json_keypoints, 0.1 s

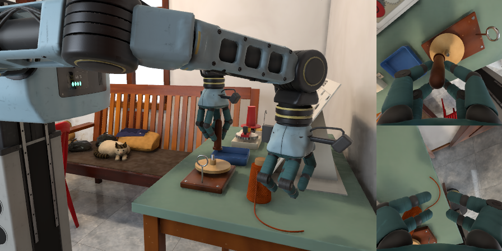R 597 -121 76, 0 0 -100, -46 -89 0, 23, tips 19 -20 109, 19 20 109, -19 19 109, -19 -20 109. L 420 150 111, 0 0 -100, -61 -79 0, 14, tips 19 14 130, 19 -17 131, -19 -4 131, -19 6 131. Base. Camera 533 -606 304, -23 95 -21, 97 24 0
{"right": {"points": [597.4, -121.2, 195.9, 607.1, -102.1, 75.8, 587.1, -140.3, 75.9], "thumb": [18.6, -19.6, 108.7], "index": [18.6, 19.6, 108.7], "middle": [-18.6, 19.4, 109.1], "ring": [-18.6, -19.6, 109.0]}, "left": {"points": [419.6, 150.3, 231.4, 409.3, 136.6, 111.4, 430.3, 163.8, 111.4], "thumb": [18.8, 14.0, 130.2], "index": [18.6, -16.6, 130.7], "middle": [-18.6, -4.3, 131.1], "ring": [-18.6, 5.7, 131.3]}, "base": [0.0, 0.0, 0.000]}

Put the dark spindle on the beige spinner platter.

{"right": {"points": [597.4, -121.6, 195.8, 607.2, -102.4, 75.8, 587.0, -140.9, 75.8], "thumb": [18.6, -19.8, 108.7], "index": [18.6, 20.0, 109.0], "middle": [-18.6, 19.7, 109.2], "ring": [-18.6, -19.8, 109.1]}, "left": {"points": [410.0, 131.5, 226.3, 404.0, 123.4, 106.3, 416.5, 139.5, 106.3], "thumb": [18.8, -0.8, 123.1], "index": [18.6, 8.1, 119.1], "middle": [-18.6, 21.6, 115.1], "ring": [-18.6, -19.4, 115.6]}, "base": [0.0, -0.1, 0.000]}
